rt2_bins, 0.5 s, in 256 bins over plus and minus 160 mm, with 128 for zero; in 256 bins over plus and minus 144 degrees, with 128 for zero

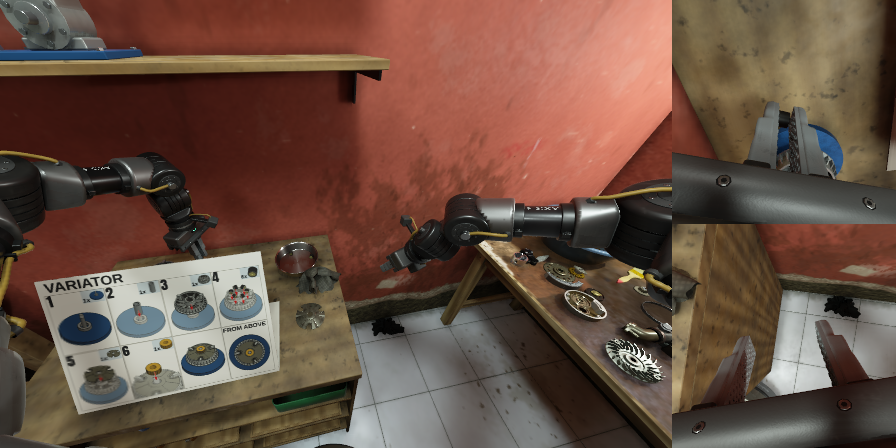R 607 -94 103, 39 31 -87, 63 -78 0, 55. L 558 502 104, 0 0 -100, -100 8 0, 11. Base. Camera 135 13 622, 77 11 -63, 14 -99 0

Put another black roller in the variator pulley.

0 128 128 128 128 128 128 127 105 217 131 128 128 106 254 128 128 128
